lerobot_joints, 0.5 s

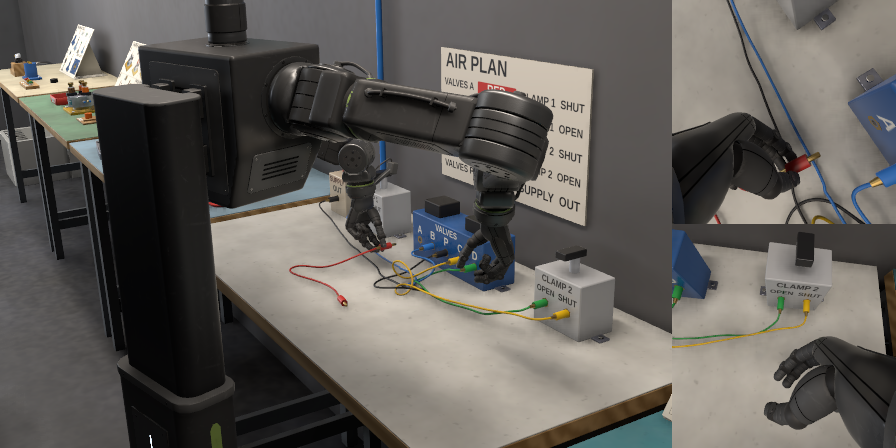R joints 66 93 -95 134 71 -55 94, 314 -280 151, -27 61 -75, 62 -48 -62, 24, tips 13 21 105, 20 58 106, 6 58 105, -8 34 56, -18 33 50. L joints 68 38 -99 93 72 -64 145, 485 113 52, -2 -67 -74, -6 -74 67, 7, tips 12 -29 104, 20 -49 106, 5 -48 105, -9 -36 47, -18 -35 43. Torso joints 863. Base. Camera -730 -1135 688, 62 71 -32, 74 -67 -5
{"right_j1.pos": 65.9, "right_j2.pos": 92.8, "right_j3.pos": -94.9, "right_j4.pos": 134.3, "right_j5.pos": 71.4, "right_j6.pos": -54.6, "right_j7.pos": 93.7, "right_grip.pos": 30, "right_thumb_x.pos": 12.6, "right_thumb_y.pos": 21.0, "right_thumb_z.pos": 104.5, "right_index_x.pos": 20.0, "right_index_y.pos": 57.9, "right_index_z.pos": 105.5, "right_middle_x.pos": 5.6, "right_middle_y.pos": 58.1, "right_middle_z.pos": 105.1, "right_ring_x.pos": -8.0, "right_ring_y.pos": 34.2, "right_ring_z.pos": 55.6, "right_little_x.pos": -18.1, "right_little_y.pos": 32.7, "right_little_z.pos": 50.2, "left_j1.pos": 68.0, "left_j2.pos": 38.4, "left_j3.pos": -98.9, "left_j4.pos": 92.8, "left_j5.pos": 72.4, "left_j6.pos": -63.7, "left_j7.pos": 144.9, "left_grip.pos": 9, "left_thumb_x.pos": 12.1, "left_thumb_y.pos": -28.6, "left_thumb_z.pos": 104.3, "left_index_x.pos": 19.9, "left_index_y.pos": -49.2, "left_index_z.pos": 105.8, "left_middle_x.pos": 4.8, "left_middle_y.pos": -48.0, "left_middle_z.pos": 104.7, "left_ring_x.pos": -8.8, "left_ring_y.pos": -35.6, "left_ring_z.pos": 47.2, "left_little_x.pos": -18.3, "left_little_y.pos": -35.2, "left_little_z.pos": 42.8, "t1.pos": 862.9, "forward.pos": 0.0, "left.pos": 0.0, "turn_left.pos": 0.0}

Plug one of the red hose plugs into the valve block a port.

{"right_j1.pos": 65.9, "right_j2.pos": 92.8, "right_j3.pos": -94.9, "right_j4.pos": 134.4, "right_j5.pos": 71.4, "right_j6.pos": -54.6, "right_j7.pos": 93.7, "right_grip.pos": 30, "right_thumb_x.pos": 12.6, "right_thumb_y.pos": 21.1, "right_thumb_z.pos": 104.5, "right_index_x.pos": 19.6, "right_index_y.pos": 58.4, "right_index_z.pos": 105.7, "right_middle_x.pos": 5.7, "right_middle_y.pos": 57.8, "right_middle_z.pos": 105.4, "right_ring_x.pos": -8.0, "right_ring_y.pos": 34.2, "right_ring_z.pos": 55.8, "right_little_x.pos": -17.8, "right_little_y.pos": 32.9, "right_little_z.pos": 49.7, "left_j1.pos": 67.4, "left_j2.pos": 36.7, "left_j3.pos": -97.5, "left_j4.pos": 87.5, "left_j5.pos": 77.7, "left_j6.pos": -63.8, "left_j7.pos": 139.2, "left_grip.pos": 0, "left_thumb_x.pos": 14.7, "left_thumb_y.pos": -43.8, "left_thumb_z.pos": 98.5, "left_index_x.pos": 18.9, "left_index_y.pos": -40.7, "left_index_z.pos": 102.4, "left_middle_x.pos": 4.6, "left_middle_y.pos": -42.1, "left_middle_z.pos": 102.0, "left_ring_x.pos": -9.0, "left_ring_y.pos": -35.9, "left_ring_z.pos": 47.1, "left_little_x.pos": -18.0, "left_little_y.pos": -35.2, "left_little_z.pos": 42.7, "t1.pos": 862.9, "forward.pos": 0.0, "left.pos": 0.0, "turn_left.pos": 0.0}
